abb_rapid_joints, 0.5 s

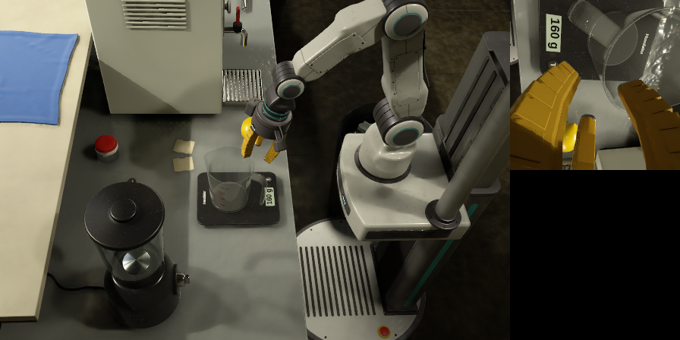R joints -6 9 127 31 72, 405 35 180, 21 2 -98, 89 40 20, 43. Torso joints 542. Camera 515 879 1223, -8 -60 -80, -100 5 6
MoveAbsJ [-5.7,9.3,127.4,31.0,71.8], vmax, fine, tool0;
g_MoveTo 43.1;
Set_torso [542.0];

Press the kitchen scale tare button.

MoveAbsJ [-5.5,8.9,127.0,32.2,71.1], vmax, fine, tool0;
g_MoveTo 42.0;
